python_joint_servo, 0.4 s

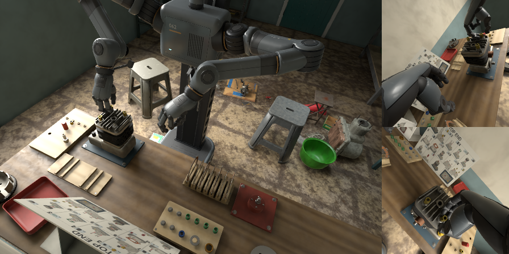R joints 118 75 -125 133 72 -46 72, 502 -140 201, -20 -7 -98, 95 22 -21, 22, tips 17 27 123, 25 66 125, 6 65 124, -13 40 66. L joints 76 90 -76 138 72 -47 40, 505 145 243, 0 0 -100, -83 56 0, 47, tips 17 -15 124, 26 -78 125, 6 -78 125, -13 -40 66. Torso joints 686. Base. Camera 1014 400 832, -65 -24 -72, -43 90 9
right.servo_j([2.064, 1.305, -2.178, 2.321, 1.255, -0.804, 1.262])
right.gripper.move(0.022)
right.move_thumb(0.017, 0.027, 0.123)
right.move_index(0.025, 0.066, 0.125)
right.move_middle(0.006, 0.065, 0.124)
right.move_ring(-0.013, 0.040, 0.066)
left.servo_j([1.318, 1.578, -1.325, 2.403, 1.252, -0.817, 0.703])
left.gripper.move(0.047)
left.move_thumb(0.017, -0.015, 0.124)
left.move_index(0.026, -0.078, 0.125)
left.move_middle(0.006, -0.078, 0.125)
left.move_ring(-0.013, -0.040, 0.066)
torso.move(0.686)
base.move(0.000, 0.000, 0.000)

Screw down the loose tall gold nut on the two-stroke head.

right.servo_j([1.953, 1.347, -2.011, 2.203, 1.751, -0.687, 0.116])
right.move_ring(-0.013, 0.040, 0.067)
left.servo_j([1.320, 1.575, -1.324, 2.402, 1.252, -0.821, 0.704])
left.move_thumb(0.016, -0.015, 0.124)
left.move_index(0.026, -0.079, 0.125)
left.move_middle(0.006, -0.079, 0.125)
